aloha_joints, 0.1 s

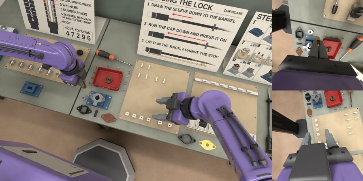R joints 168 39 -8 121 19 -61 -93, 398 -236 177, -4 64 -77, 100 7 0, 51. L joints 126 34 52 118 -48 -75 4, 420 113 111, -1 -1 -100, 100 7 -1, 7. Torso joints 707. Base. Camera 218 -217 787, 34 13 -93, 34 -94 0
[2.192, 0.593, 0.915, 2.053, -0.833, -1.317, 0.073, 0.08, 2.940, 0.681, -0.135, 2.117, 0.328, -1.072, -1.622, 0.54, 0.707, 0.000, 0.000, 0.000]

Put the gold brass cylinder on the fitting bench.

[2.111, 0.577, 0.871, 2.045, -0.958, -1.234, 0.075, 0.00, 2.942, 0.680, -0.136, 2.118, 0.328, -1.073, -1.622, 0.54, 0.707, 0.000, 0.000, 0.000]
